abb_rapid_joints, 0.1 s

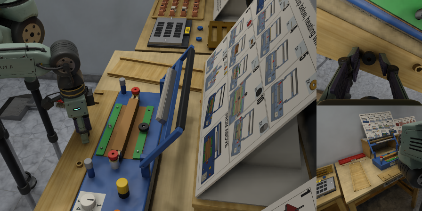R joints 112 105 -87 138 102 -81 1, 466 -214 26, 0 0 -100, 41 -91 0, 39. Torso joints 607. Base. Camera 793 -822 660, -13 76 -64, 99 14 -4
MoveAbsJ [112.0,104.8,-86.8,137.8,102.4,-81.2,0.8], vmax, fine, tool0;
g_MoveTo 39.4;
Set_torso [607.3];
Set_base [0.0,0.0,0.0];

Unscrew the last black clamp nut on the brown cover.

MoveAbsJ [112.0,104.9,-86.4,137.9,102.7,-81.3,0.9], vmax, fine, tool0;
Set_base [0.0,-0.1,0.0];
